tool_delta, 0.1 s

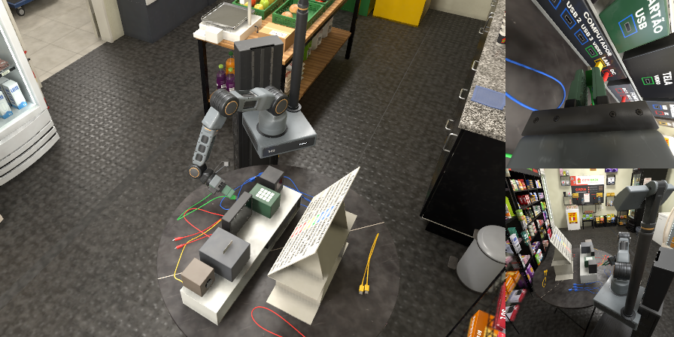R -86 1435 1239, 81 41 -42, 11 -81 -58, 12. Base. Camera 1535, 1 72 70, 100 -1 0

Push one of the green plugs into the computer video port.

R501496512488488495488 B500500500
